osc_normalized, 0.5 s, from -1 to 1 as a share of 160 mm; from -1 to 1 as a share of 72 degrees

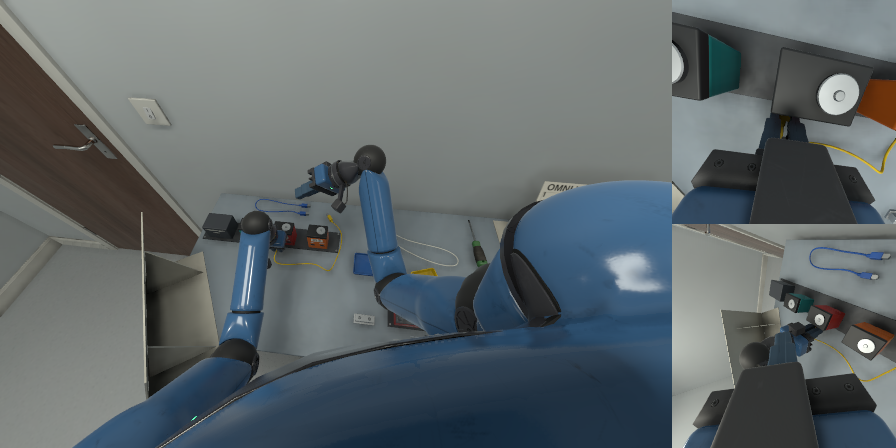R 547 -95 1066, 37 72 -59, 9 -66 -75, 0. L 540 20 835, 20 -10 -97, -47 -88 -1, 14. Base. Head -22 56. Camera 92 -24 1581, 52 -20 -83, -37 -93 0

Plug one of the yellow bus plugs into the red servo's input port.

[0.000, 0.000, 0.000, 0.000, 0.000, 0.000, 1.00, -0.032, 0.017, 0.004, 0.000, 0.000, 0.000, 1.00, 0.003, -0.001, -0.001, 0.000, 0.000]
